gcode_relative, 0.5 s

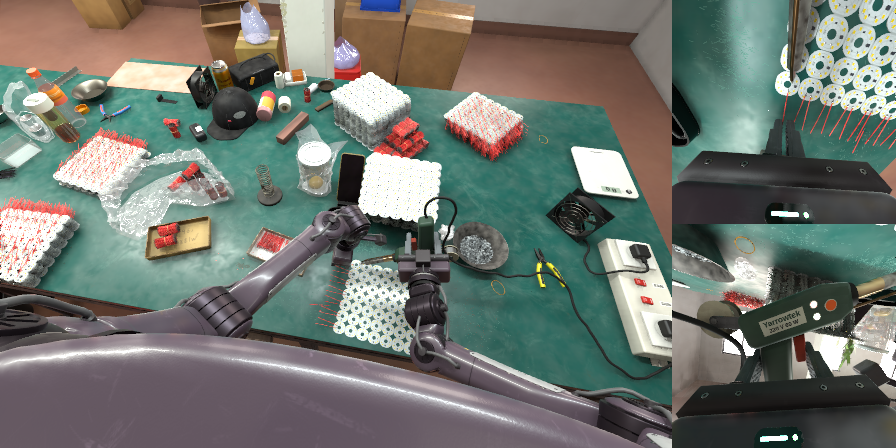R 531 -122 902, 97 3 -23, -9 96 -26, 54. L 488 87 774, -1 16 -99, -100 -9 0, 5. Base. Head 12 58. Camera 123 13 1566, 52 11 -85, 21 -98 0

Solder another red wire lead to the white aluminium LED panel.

T1 G91 G1 X4.1 Y-0.7 Z0.4 A0.0 B0.0 C0.0 S44.9
T2 G91 G1 X-62.6 Y30.2 Z9.0 A-3.7 B-0.5 C1.2 S9.9
